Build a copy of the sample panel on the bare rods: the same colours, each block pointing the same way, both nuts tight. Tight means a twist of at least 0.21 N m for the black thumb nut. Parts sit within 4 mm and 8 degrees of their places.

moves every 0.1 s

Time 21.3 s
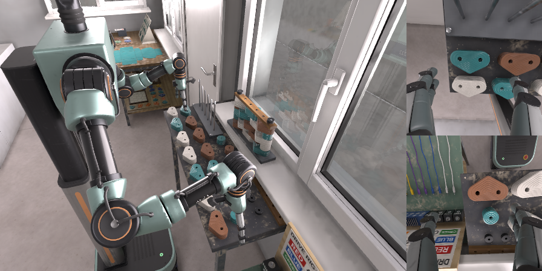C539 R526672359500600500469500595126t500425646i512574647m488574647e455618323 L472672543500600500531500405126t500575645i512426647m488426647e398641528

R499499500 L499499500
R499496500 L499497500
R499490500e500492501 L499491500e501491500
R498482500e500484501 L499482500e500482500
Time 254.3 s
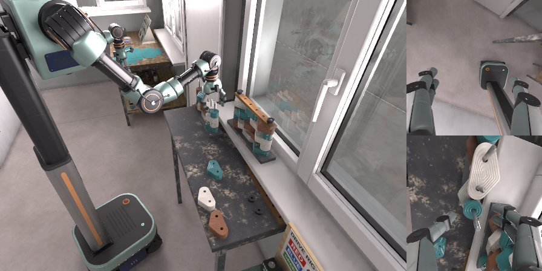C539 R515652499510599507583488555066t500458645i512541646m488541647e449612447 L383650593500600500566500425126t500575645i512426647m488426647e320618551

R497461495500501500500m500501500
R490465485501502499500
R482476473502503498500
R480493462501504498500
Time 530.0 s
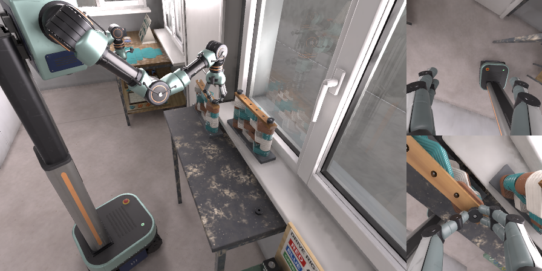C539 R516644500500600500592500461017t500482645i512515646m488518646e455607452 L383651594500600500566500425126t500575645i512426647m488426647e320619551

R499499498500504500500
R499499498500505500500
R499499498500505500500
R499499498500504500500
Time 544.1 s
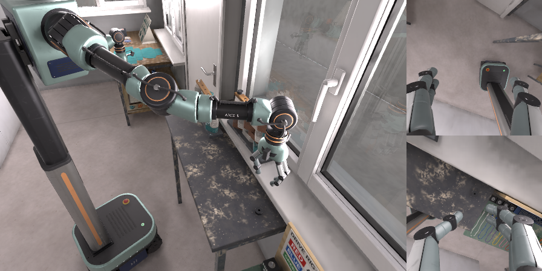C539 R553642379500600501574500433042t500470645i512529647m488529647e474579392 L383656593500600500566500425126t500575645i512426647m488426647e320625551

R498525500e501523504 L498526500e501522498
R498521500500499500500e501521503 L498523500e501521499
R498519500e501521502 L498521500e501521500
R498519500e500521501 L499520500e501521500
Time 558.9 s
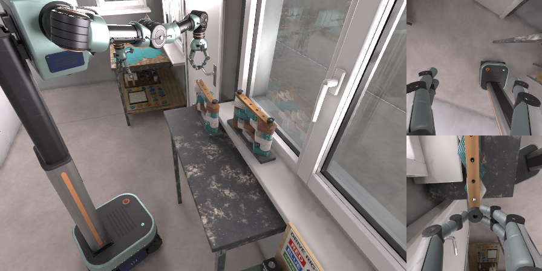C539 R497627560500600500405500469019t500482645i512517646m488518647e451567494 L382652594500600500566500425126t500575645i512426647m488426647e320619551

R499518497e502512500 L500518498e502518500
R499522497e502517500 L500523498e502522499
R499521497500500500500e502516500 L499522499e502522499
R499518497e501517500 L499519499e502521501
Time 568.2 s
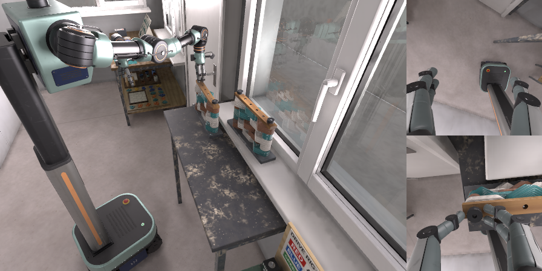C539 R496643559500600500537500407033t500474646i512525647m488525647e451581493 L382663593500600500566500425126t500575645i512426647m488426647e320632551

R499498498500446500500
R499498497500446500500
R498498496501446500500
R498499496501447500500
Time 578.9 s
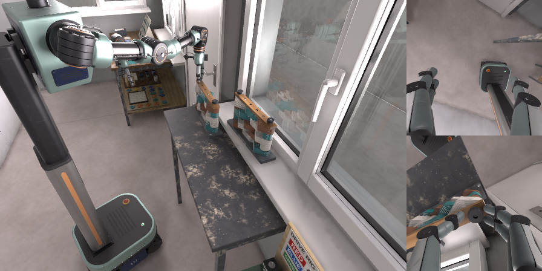C539 R496643558500600499510501599034t500473646i512525647m488525647e450583493 L382663593500600500566500425126t500575645i512426647m488426647e320632551

R500499497500446500500
R500499497500447500500
R500498498501446500500
R499499498501446500500
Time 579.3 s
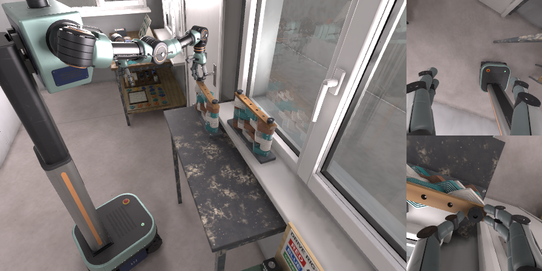C539 R497643558500600500430500571034t500473646i512525647m488525647e451583493 L382663594500600500566500425126t500575645i512426647m488426647e320632551

R499499498500446500500
R499498498500445500500
R499498498500446500500
R499499498500445500500
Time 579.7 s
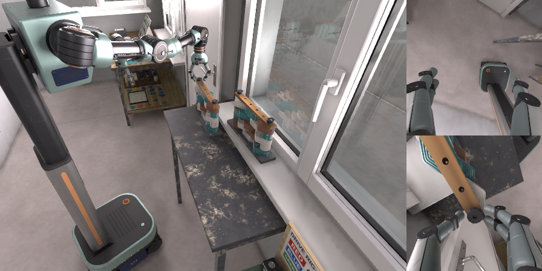C539 R497644559500600500400500501034t500473646i512525647m488525647e451582493 L382663593500600500566500425126t500575645i512426647m488426647e320632551

R499499498500447500500
R499498498500456500500
R499498497501467500500
R498499497501481500500
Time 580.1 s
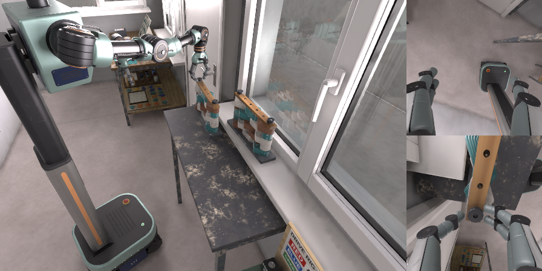C539 R497643559500600500416500446034t500473646i512525647m488525647e451581493 L382663594500600500566500425126t500575645i512426647m488426647e320632551

hold
hold
R499498497
hold
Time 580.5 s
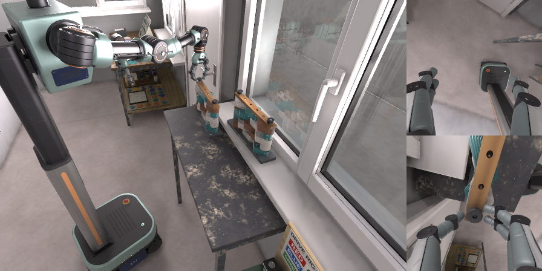C539 R497643559500600500418500443034t500473646i512525647m488525647e451582493 L382663593500600500566500425126t500575645i512426647m488426647e320632551

Rt500505500i500495500m500495500
Rt500506500
Rt500506500i500495500m500495500
Rt500506500i500495500m500495500
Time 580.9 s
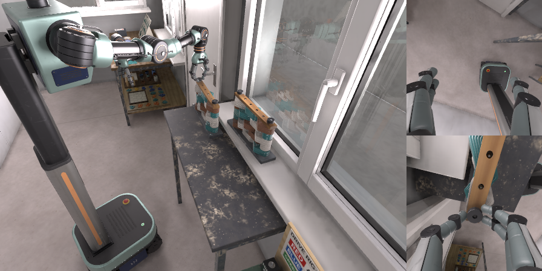C539 R497643559500600500417500444024t500479646i512520647m488520647e451582493 L382663593500600500566500425126t500575645i512426647m488426647e320632551

Rt500501500i500495500m500495500
Ri500495500m500499500
R499499497500502500500t500505498i500498499m500497499
R499499497500512500500t500511497i500495498m500494498
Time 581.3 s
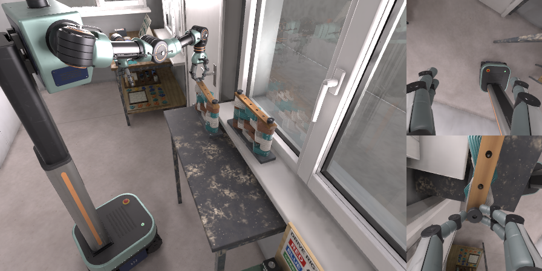C539 R497643559500600500416500446021t500480646i512517647m488519647e451582493 L382663593500600500566500425126t500575645i512426647m488426647e320632551

R499499497500524500500t500513495i500494497m500492497
R499499497500538500500t500512496
R499498497500549500500t500511496
R498498496500554500500i500493498
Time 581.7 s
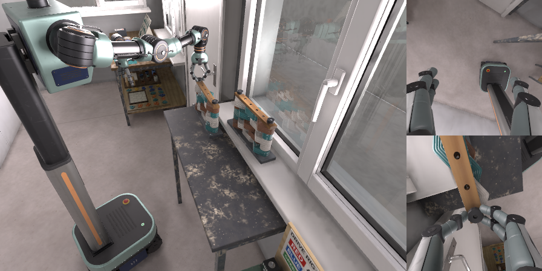C539 R497643559500600500400500501020t500481646i512518646m488519647e451581493 L382663593500600500566500425126t500575645i512426647m488426647e320632551

R498498496500555500500
R498498497500554500500
R498498497500554500500t500511496i500492497m500491497
R498498497500553499500t500512496m500490497
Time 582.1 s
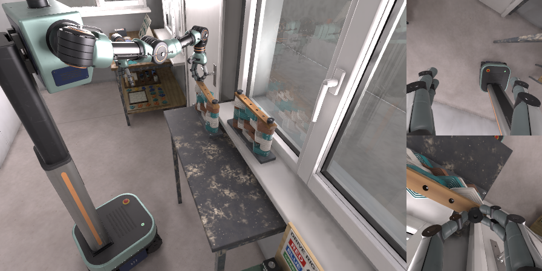C539 R497644558500600500431500572019t500481646i512517646m488519647e451582493 L382663593500600500566500425126t500575645i512426647m488426647e320632551

R498498497500554499500
R498498497500554500500
R498498497500554500500i500491497
R498498497500555500500
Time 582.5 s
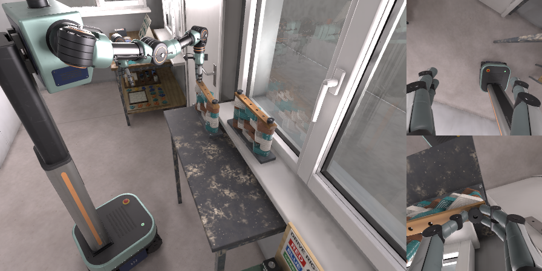C539 R497644558500600499491501600019t500481646i512517646m488519647e450583493 L382663594500600500566500425126t500575645i512426647m488426647e320632551

R498498497500555500500
R499498497500554500500t500513495m500489496
R499498497500554500500
R499499497500554499500
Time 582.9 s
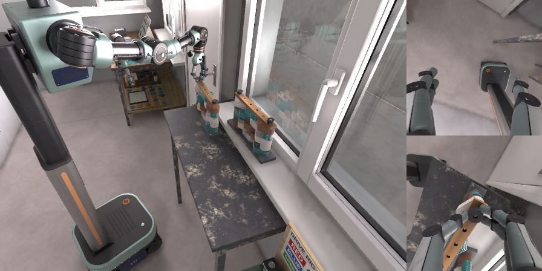C539 R496644558499600499572501569019t500482646i512517646m488518647e450583493 L382664594500600500566500425126t500575645i512426647m488426647e320632551

R499499497500555499500t500512496m500490497
R499499497500554500500t500513495
R499499497501554500500t500512496
R500499497500555500500t500513495m500489496
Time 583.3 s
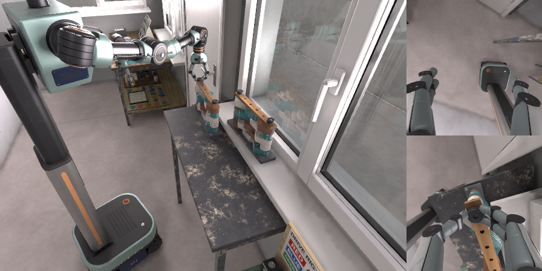C539 R496644559500600500600500497019t500482646i512517646m488518647e450583493 L382664594500600500566500425126t500575645i512426647m488426647e320632551

R499499497500554500500i500490497
R499498497500553500500
R499499497500554500500
R499499497500553500500
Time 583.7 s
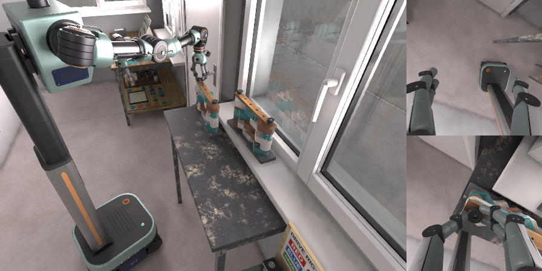C539 R496644559500600500569500428019t500482646i512517646m488518646e451581493 L382664594500600500566500425126t500575645i512426647m488426647e320632551

R499498497500555500500t500512496i500492498m500491497
R499498496500555500500i500492497
R499499496500552500500t500513495i500491497m500490497
R499499496500545500500m500489496
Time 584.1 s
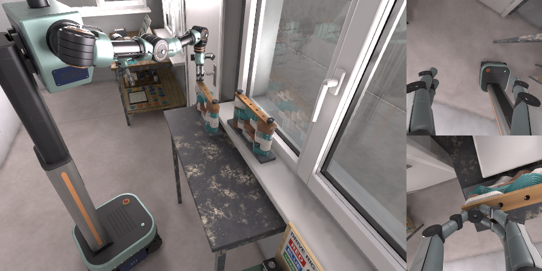C539 R497644559500600500499500400019t500481646i512517646m488518646e451580493 L382664594500600500566500425126t500575645i512426647m488426647e320632551

R498498496500533500500t500514495i500491497
R498498497500518499500t500512495i500492497m500491497
Rt500513495i500491497m500490497
R498498497500501500500t500514495
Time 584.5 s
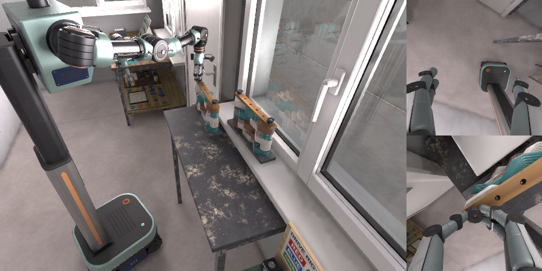C539 R497644559500600500476500403019t500481646i512517646m488518646e451581493 L382664594500600500566500425126t500575645i512426647m488426647e320632551

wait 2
Rt500509497i500494498m500493498
Rt500503499i500498499m500498499
Rt500499500i500501500m500501500
Rt500498500i500502500m500502500
Rt500497500i500503500m500503500
Rt500496500i500504500m500504500
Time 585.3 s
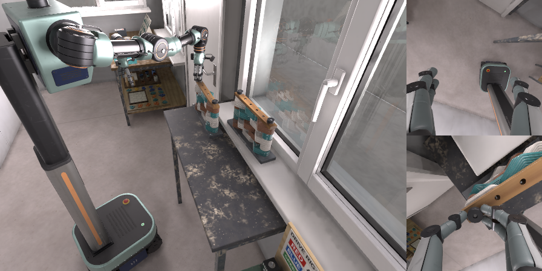C539 R497644559500600500476500403025t500478646i512520647m488521647e451580494 L382663593500600500566500425126t500575645i512426647m488426647e320632551

Rt500495500i500506500m500504500
Rm500503500
hold
Ri500501500
R499499497501498500500
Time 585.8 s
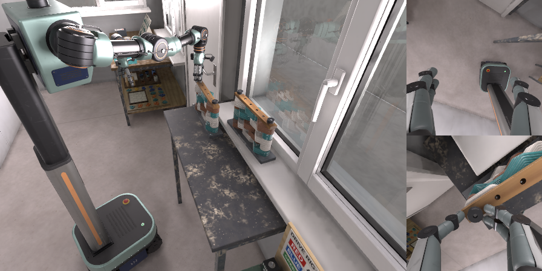C539 R496644559500600500476500403034t500474646i512525647m488525647e451580494 L382663593500600500566500425126t500575645i512426647m488426647e320632551

R499499497501488500500
R498499496500476500500
R498498497500462500500
R498499497500451500500
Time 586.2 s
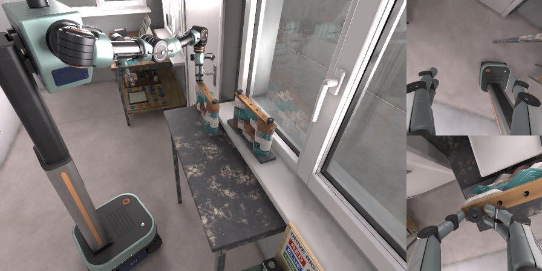C539 R496644559500600500509500400034t500474646i512525647m488525647e451581493 L382663593500600500566500425126t500575645i512426647m488426647e320632551

R498499497500447500500
R498498497500446500500
R498498497500446500500
R499499497500445500500
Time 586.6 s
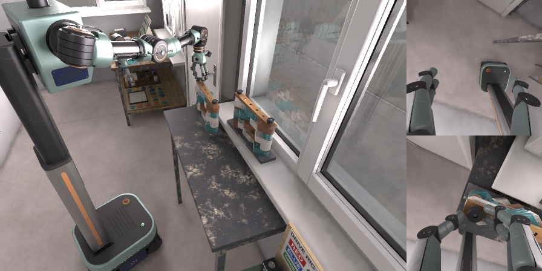C539 R496644559500600500576500435034t500474646i512525647m488525647e450581493 L382663593500600500566500425126t500575645i512426647m488426647e320632551

R499499496500445500500
R499498496501445500500
R498499496500446500500
R499500496500446500500
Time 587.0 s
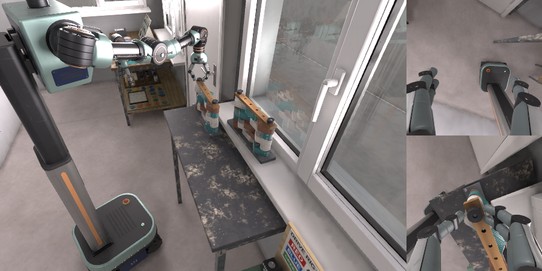C539 R496644558500600500600500498034t500474646i512525647m488525647e450583493 L382664594500600500566500425126t500575645i512426647m488426647e320632551

R499499497500445500500
R499499496500446500500
R499498496500446500500
R499498496500445500500
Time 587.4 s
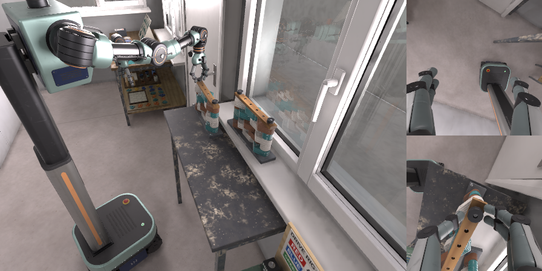C539 R496644558500600500564500577034t500474646i512525647m488525647e450584493 L382664594500600500566500425126t500575645i512426647m488426647e320632551

R500498497500446500500
R500499497500445500500
R500499497500445500500
R499500497500446500500
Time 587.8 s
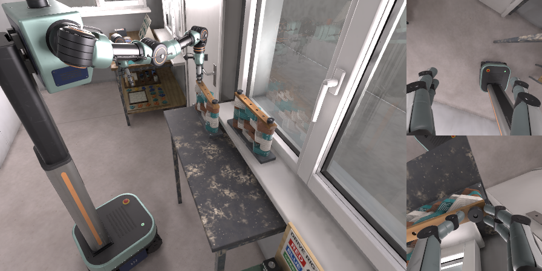C539 R497644558500600500491500600034t500474646i512525647m488525647e450584493 L382663593500600500566500425126t500575645i512426647m488426647e320632551

R499499497500446500500
R499499497500446500500
R500498498500446500500
R500499498500446500500
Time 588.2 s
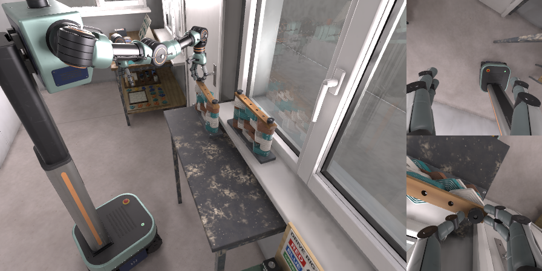C539 R497644558500600500430500571034t500474646i512525647m488525647e450584493 L382663593500600500566500425126t500575645i512426647m488426647e320632551

R500498498500446500500
R499499498500447500500
R499498498500447500500
R499499498500447500500
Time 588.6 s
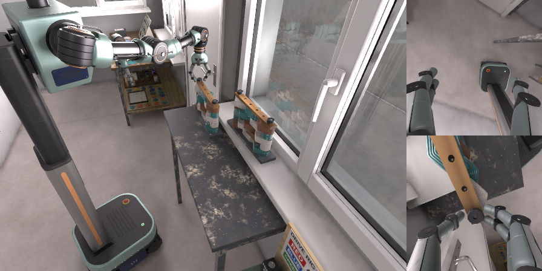C539 R497644558500600500400500491034t500474646i512525647m488525647e451582493 L382663593500600500566500425126t500575645i512426647m488426647e320632551

R499499498500455500500
R499499498500466500500
R498498498500482500500
hold
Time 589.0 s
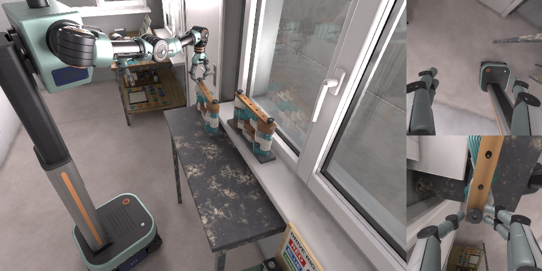C539 R497644559500600499417500444034t500474646i512525647m488525647e451581493 L382663593500600500566500425126t500575645i512426647m488426647e320632551

R498498497501499500500
R499499497
hold
hold
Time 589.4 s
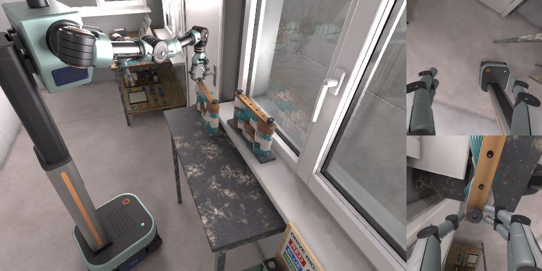C539 R497644559500600500418500443034t500474646i512525647m488525647e451582493 L382663593500600500566500425126t500575645i512426647m488426647e320632551

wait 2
Rt500507500i500495500m500494500
hold
Rt500506500i500495500m500494500
Rt500504500i500495500m500494500
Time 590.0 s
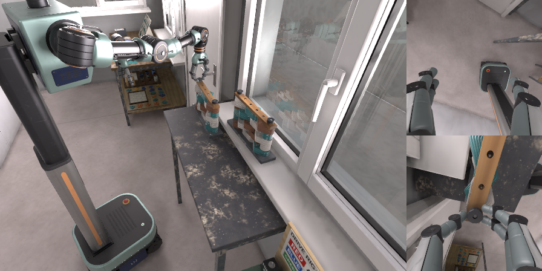C539 R497644559500600500417500444024t500479646i512521647m488520647e451582493 L382663593500600500566500425126t500575645i512426647m488426647e320632551

Rt500501499i500495500m500499500
Ri500495500
R499499497500507500500t500506498i500498499m500496498
R499499497500518500500t500511497i500496498m500492498
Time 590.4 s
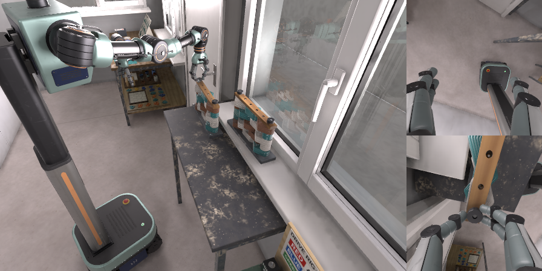C539 R497644559500600500415500447022t500479646i512518647m488519647e451581493 L382663593500600500566500425126t500575645i512426647m488426647e320632551

R499499497500531500500t500513496i500494497m500491497
R498499496500544500500m500490497
R498498496500552500500
R498498497500553500500
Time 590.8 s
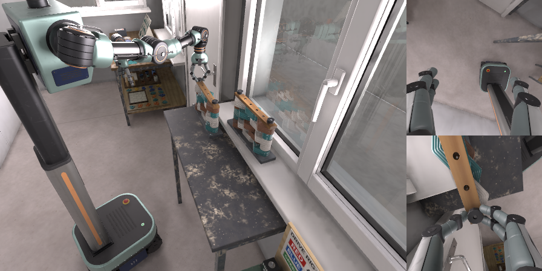C539 R497644558500600500400500492020t500481646i512518646m488519647e451582493 L383664594500600500566500425126t500575645i512426647m488426647e320632551

R498499497500554500500
R498498497500554500500
R498498497500554500500
R499498498500554500500
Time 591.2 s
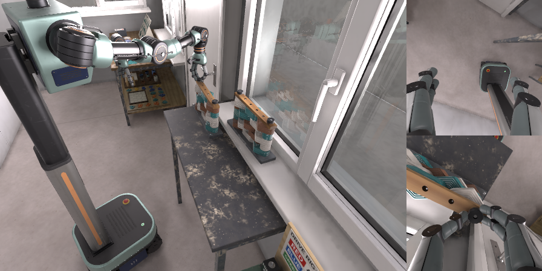C539 R497644558500600500424500565020t500481646i512518646m488519647e451583493 L382663593500600500566500425126t500575645i512426647m488426647e320632551

R499498497500554499500
R498498497500554499500
R498498498500554500500t500512496i500493498m500489497
R499499498500554500500
